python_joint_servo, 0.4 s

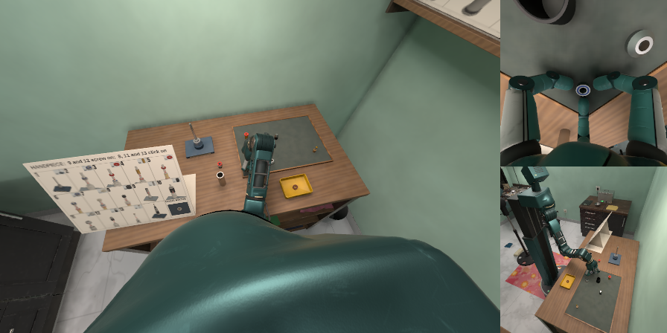R joints 30 19 107 20 -90 154, 477 -187 829, 0 0 -100, -100 -3 0, 35, tips 0 -26 136, 22 13 137, -22 13 136. Torso joints 614. Base. Camera 98 -25 1493, 48 -19 -86, -36 -93 0
arm.servo_j([0.530, 0.325, 1.871, 0.352, -1.578, 2.695])
arm.gripper.move(0.035)
arm.move_thumb(0.000, -0.026, 0.136)
arm.move_index(0.022, 0.013, 0.137)
arm.move_middle(-0.022, 0.013, 0.136)
torso.move(0.614)
base.move(0.000, 0.000, 0.000)

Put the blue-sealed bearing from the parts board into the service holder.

arm.servo_j([0.530, 0.324, 1.872, 0.352, -1.577, 2.696])
arm.gripper.move(0.025)
arm.move_thumb(0.000, -0.021, 0.136)
arm.move_index(0.018, 0.010, 0.137)
arm.move_middle(-0.018, 0.011, 0.136)
